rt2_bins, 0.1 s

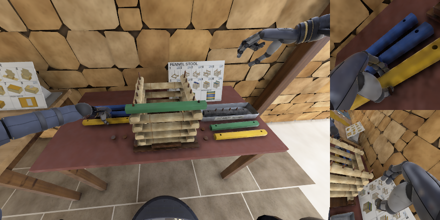R 589 -339 400, 22 40 -89, 42 78 45, 43, tips 15 18 124, 24 76 125, 7 76 125, -10 40 66, -21 39 59. L 598 363 14, 0 0 -100, -100 -6 0, 29, tips 15 -25 124, 24 -68 125, 6 -68 125, -10 -40 62, -21 -40 56. Base. Head -1 45. Camera 131 -1 569, 71 -1 -71, -2 -100 0

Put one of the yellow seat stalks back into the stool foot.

0 128 128 128 128 128 128 139 128 128 128 128 128 128 128 128 128 128 128 128 128 128 128 128 128 132 128 128 128 219 128 128 128 128 128 128 128 128 128 128 128 127 128 128 127 128 128 128 128 128
